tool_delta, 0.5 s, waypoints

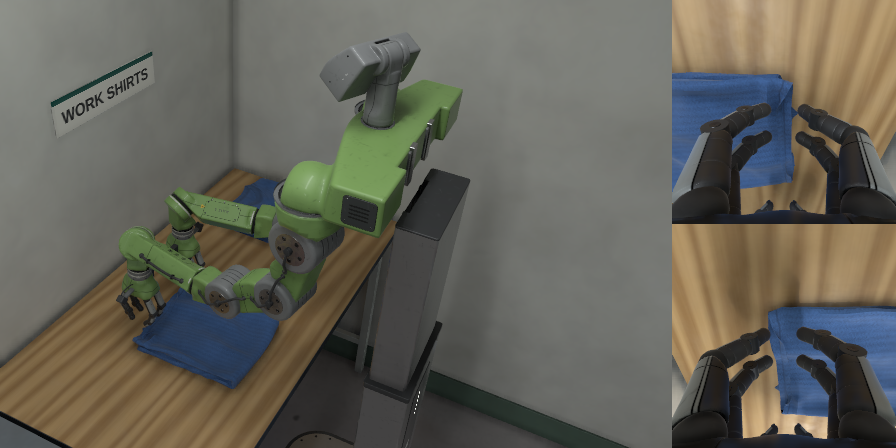R -331 1300 1465, -3 100 1, 92 3 -40, 28, tips 18 -22 146, 18 22 147, -18 23 146, -18 -22 147. L -407 1301 1290, -3 100 2, -92 -3 40, 29, tips 18 22 146, 18 -23 147, -18 -22 147, -18 22 146. Base. Camera 2195, 5 59 80, 100 -9 0

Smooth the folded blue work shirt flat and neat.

R500504495500500500501t500500500i500500500m500500500r500500500 L500496494500500500501t500500500i500500500m500500500r500501500 B500500500
